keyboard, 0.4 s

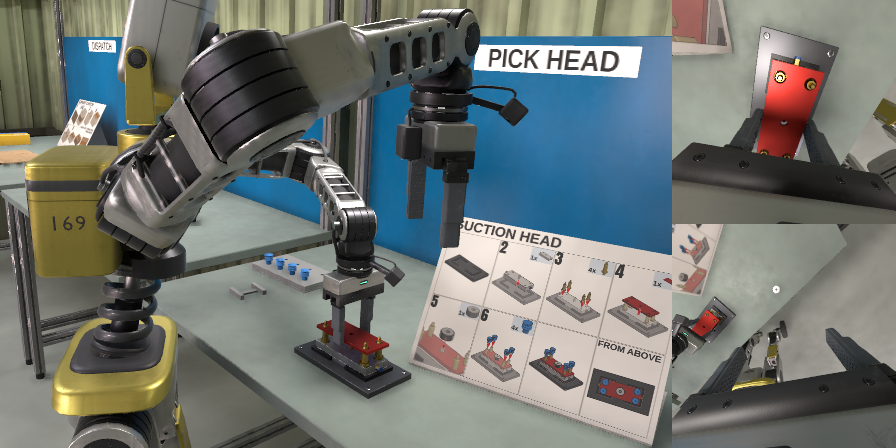R 119 186 684, 0 100 0, 19 0 -98, 110. L 46 494 1014, 0 100 0, -76 0 -65, 56. Base. Camera 563, 1 27 96, 100 -3 0

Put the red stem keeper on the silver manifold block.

L> f9 x10
